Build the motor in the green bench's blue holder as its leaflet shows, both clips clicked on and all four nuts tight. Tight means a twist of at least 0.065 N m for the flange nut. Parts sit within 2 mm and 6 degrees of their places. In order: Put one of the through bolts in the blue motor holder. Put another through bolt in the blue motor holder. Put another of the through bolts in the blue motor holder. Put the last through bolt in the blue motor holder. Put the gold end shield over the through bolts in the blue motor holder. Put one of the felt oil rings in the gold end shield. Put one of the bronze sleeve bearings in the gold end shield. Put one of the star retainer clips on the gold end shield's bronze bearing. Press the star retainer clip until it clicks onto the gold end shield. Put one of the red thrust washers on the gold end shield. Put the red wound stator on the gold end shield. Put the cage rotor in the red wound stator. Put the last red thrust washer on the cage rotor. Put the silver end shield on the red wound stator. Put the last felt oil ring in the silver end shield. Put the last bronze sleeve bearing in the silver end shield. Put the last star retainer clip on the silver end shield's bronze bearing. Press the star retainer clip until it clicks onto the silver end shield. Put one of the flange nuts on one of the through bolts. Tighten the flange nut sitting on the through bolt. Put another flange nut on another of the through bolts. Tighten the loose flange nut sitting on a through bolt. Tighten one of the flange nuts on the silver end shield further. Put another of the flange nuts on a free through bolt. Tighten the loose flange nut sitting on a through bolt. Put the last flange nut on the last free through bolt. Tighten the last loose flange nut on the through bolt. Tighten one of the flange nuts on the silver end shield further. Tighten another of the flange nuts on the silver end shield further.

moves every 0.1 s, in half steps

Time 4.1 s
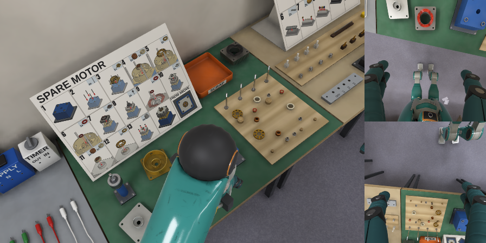C556 R600637329501600501428501431126t500425646i512574647m488574647e666612320 L504637290500600501572500569126t500575645i512426647m488426647e479611227

hold
B502498501
B505493502
B511487504
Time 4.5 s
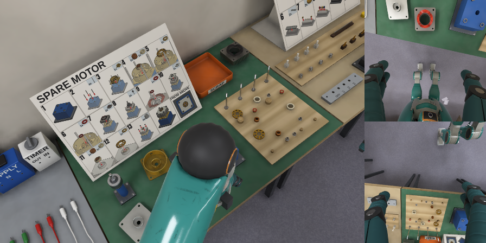C556 R599637331501600501428501430126t500425646i512574647m488574647e666612322 L504637291500600501572499569126t500575645i512426647m488426647e479611228

B517481507
B521475509
B524471510
B527468511
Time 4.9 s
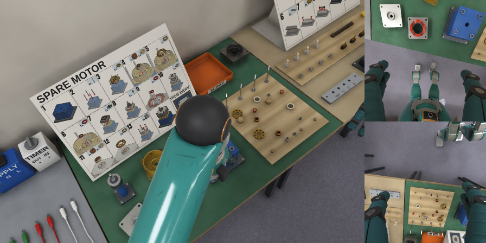C556 R597637346501600501430501428126t500425646i512574647m488574647e664612337 L503637304500600501570500571126t500575645i512426647m488426647e480611239

B529466512
B529466512
B528467512
B526469511
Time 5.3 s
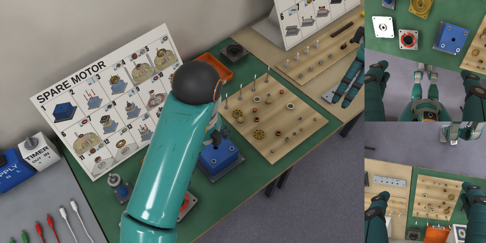C556 R594637365501600501433501426126t500425646i512574647m488574647e661612358 L501637320500600501567500574126t500575645i512426647m488426647e480611254

B523473509
B519478507
B514483506
B509489504
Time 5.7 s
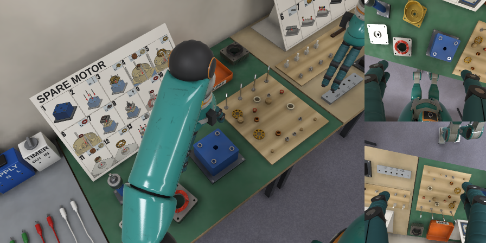C556 R591638377501600500434501425126t500425646i512574647m488574647e659612373 L499637330500600501566500575126t500575645i512426647m488426647e481611264

hold
hold
hold
B500499500
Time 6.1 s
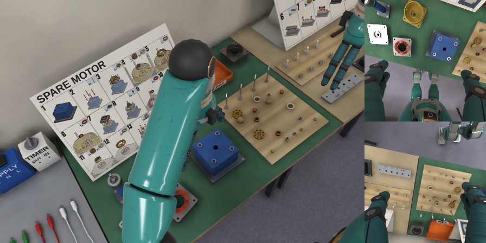C556 R591637377501600501434501424126t500425646i512574647m488574647e658612375 L499637329500600501566500575126t500575645i512426647m488426647e481611265

hold
hold
hold
hold
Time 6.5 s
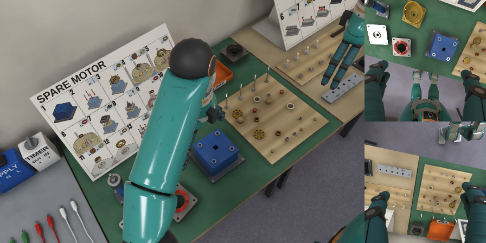C556 R592637378501600501434501424126t500425646i512574647m488574647e659612375 L500637330500600501566500575126t500575645i512426647m488426647e481611266

hold
hold
hold
hold
R500496500 L500496500
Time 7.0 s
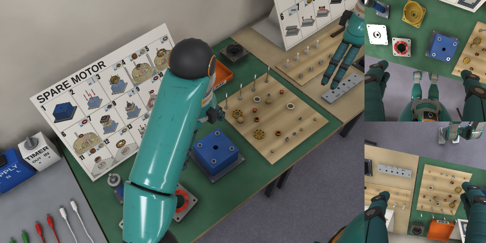C556 R592637378501600501434501424126t500425646i512574647m488574647e659612375 L500637330500600501566500575126t500575645i512426647m488426647e481611266

R500486500e504482496 L501484499e501490501
R501470499e505464491 L501468499e504476501
R501456499501500501500e508448485 L501456499501500501500e508464500
R501448499e506440481 L501448499e511458502
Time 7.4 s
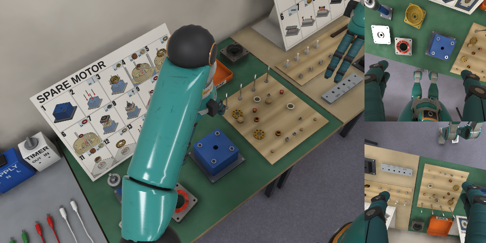C556 R592630378500600501434501424126t500425646i512574647m488574647e659605373 L500629330499600501566500575126t500575645i512426647m488426647e482607266

R501450499e508438483 L503448500e511456499
R503454500e509438481 L500452500e511454497
R501456501501500501500e509440481 L500456500501500501500e510454495
R501456499e509440481 L501458499e511454494
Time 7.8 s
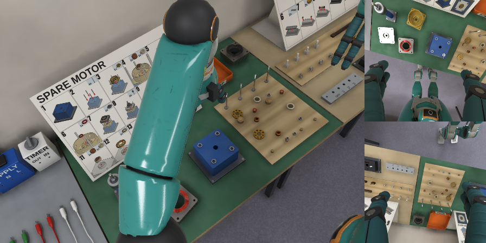C556 R592619377499600502434501424126t500425646i512574647m488574647e661591369 L500618330498600502566500575126t500575645i512426647m488426647e484596265

R501458499e509436478 L501458499e511454494
R501460499e509434478 L501458499e514454494
R500458500e509430475 L500456500e517450493
R501456501501500501500e508424470 L500456500e521448492
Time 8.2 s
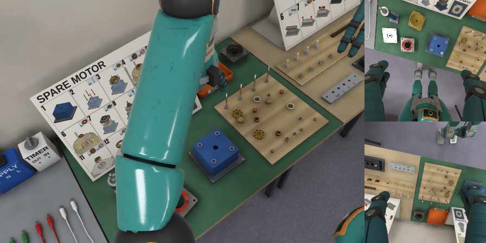C556 R592609377499600502435501424126t500425646i512574647m488574647e663576364 L500608329498600502566499575126t500575645i512426647m488426647e488586264

R501460501e505422467 L500462500e522452490
R499468501500500500500e501424469 L499472501e524456492
R497482503499500499500e496432472 L496488504499500499500e522466493
R496498504497500497500e494462486 L495504506497500497500e513488498
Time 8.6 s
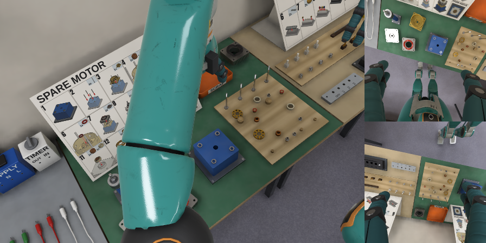C556 R592604377500600501435501424126t500425646i512574647m488574647e663559357 L500603330499600501566500575126t500575645i512426647m488426647e493576262

R496506504 L495512503
hold
R500494500
hold
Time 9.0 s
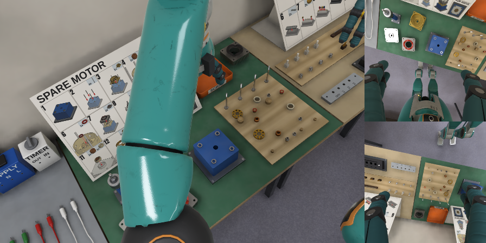C556 R591605378501600500435501424126t500425646i512574647m488574647e662558357 L499604330500600500566500575126t500575645i512426647m488426647e493577262

hold
R500500500
R495506503499504504500
R489514503496508510500
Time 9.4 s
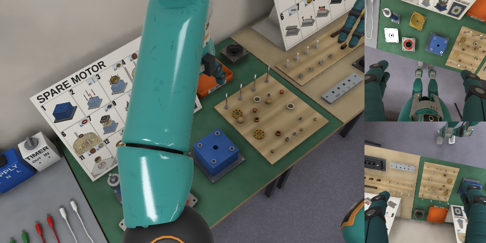C556 R591606378499600500433499426126t500425646i512574647m488574647e662559357 L499604330500600500566500575126t500575645i512426647m488426647e493577262

R483522507495512514500
R476530508492516517500
R468538509488520522500
R462542509486526528500
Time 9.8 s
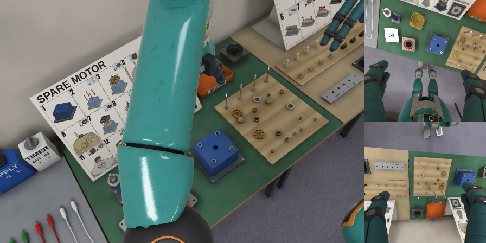C556 R584613380484598494425484436126t500425646i512574647m488574647e664563360 L500604330500600501566500575126t500575645i512426647m488426647e493577262

R458544511482532532500
R454548513479536535500e524542518
R451548513475540537500e524546518
R448544513473544540500e527556521
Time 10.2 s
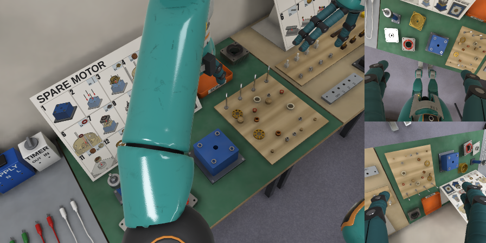C556 R573623382457589486419454464126t500425646i512574647m488574647e668572364 L500604330500600501566500575126t500575645i512426647m488426647e493577262

R447544514466548542500
R450540517461550543500
R454538521459552543500
R457532524456556544500e530576511
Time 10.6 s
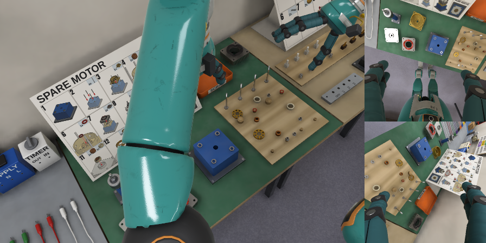C556 R562631386426566485433427512126t500425646i512574647m488574647e674585368 L500604330500600501566500575126t500575645i512426647m488426647e493577262

R465528527451556542500e530578508
R475526528449556543500
R485524532449556543500
R495528536447554541500
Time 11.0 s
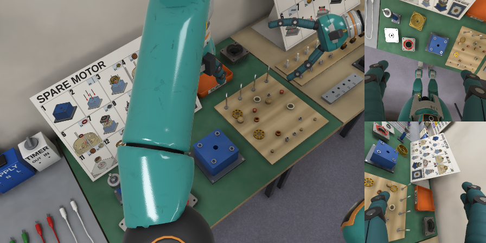C556 R556636393407537501472427562126t500425646i512574647m488574647e680601369 L500604330500600501566500575126t500575645i512426647m488426647e493576262

R502526537448552540500
R512528535448550537500
R520530534452548535500
R526528531457544534500e517554483
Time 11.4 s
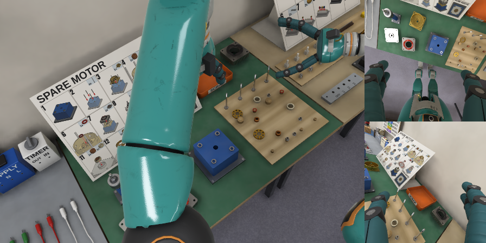C556 R559642401405516526517455588126t500425646i512574647m488574647e685615366 L500604330500600501566500575126t500575645i512426647m488426647e493577262

R530530527459540531500
R530528524463536529500
R529528518467532525500e509540484
R528524514473528521500e505526488
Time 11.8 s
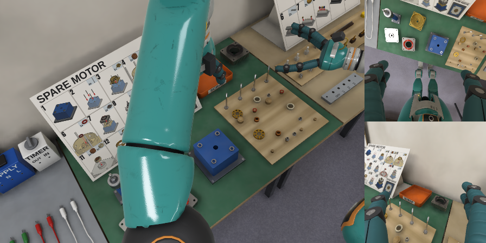C556 R566648407412507547546486588126t500425646i512574647m488574647e688625362 L500604330499600501566500575126t500575645i512426647m488426647e493576262

R525520511480522517500e505524488
R519518509484518512500e502522491
R514512505489512509500e503512494
R507504501496506504500e501508496
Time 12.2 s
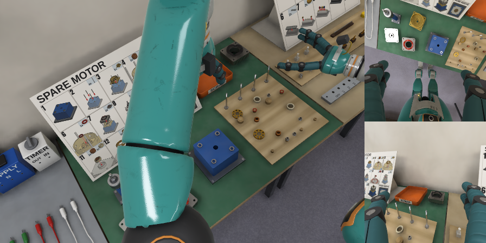C556 R570651409418505556556500583126t500425646i512574647m488574647e689630360 L500604330500600501566500575126t500575645i512426647m488426647e493577262

R501502501499502501500
hold
hold
hold
hold
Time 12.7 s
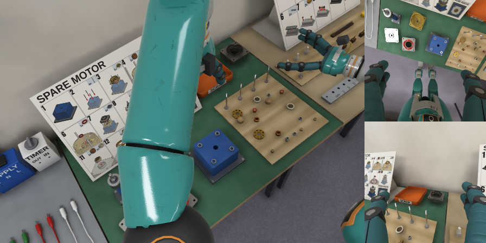C556 R570651409418505557557500582126t500425646i512574647m488574647e689630360 L500604330500600501566500575126t500575645i512426647m488426647e493577262

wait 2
R499498499
hold
R500500500
hold
Rt500502500i500499500m500499500
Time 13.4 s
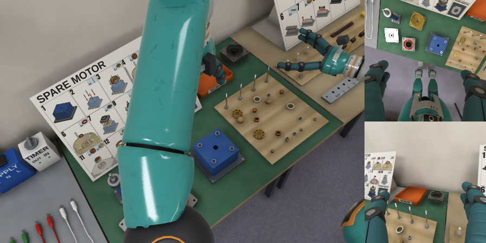C556 R570651409418505557557500582126t500425646i512574647m488574647e689630360 L500604330500600501566500575126t500575645i512426647m488426647e493576262

R499508501t500510500i500490500m500490500 L480506490500484500500e491496484
R496520502t500512500i500488500m500488500 L450516474500460500500e478488462
R493528502t500511500i500489500m500489500 L424524459500440500500e471478442
R493530502t500508499i500490499m500490499 L409530451500426500500e469480435
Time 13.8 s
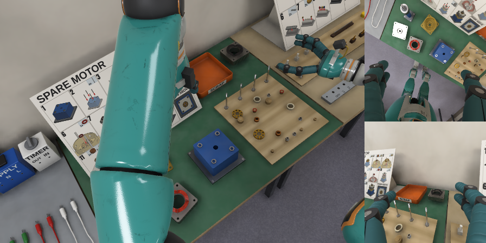C556 R569655409418505557557500582105t500438646i512561647m488561647e688634359 L488608324499600500537500593126t500575645i512426647m488426647e489574255

R495528503t500506500i500489500m500489500 L402530447500420500500e468496439
R493528505t500505500i500489500m500489500 L401532449500418500500e470510446
R493528505t500506500i500488500m500488500 L399530448500418500500
R495530503t500507500i500489496m500489496 L399530448500420500500
